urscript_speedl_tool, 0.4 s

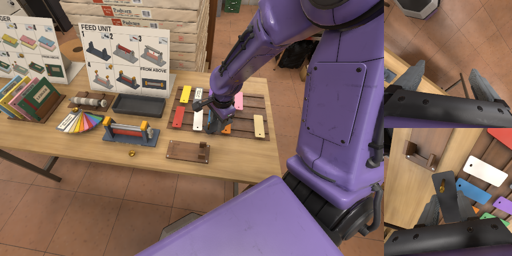R 98 525 373, 1 100 0, -49 0 87, 39. L -516 363 26, 0 100 0, -89 0 -45, 94. Base. Head -27 56. Camera 617, 0 83 56, 100 0 0

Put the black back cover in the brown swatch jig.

speedl(in_tool([0.098, 0.007, 0.002, 0.00, 0.01, 0.52]), a=5) # right
rq_move(162) # right
speedl(in_tool([0.000, 0.000, 0.000, 0.00, 0.00, 0.00]), a=5) # left
rq_move(0) # left
set_base([0.000, 0.000, 0.000])
set_head([0.00, 0.00])
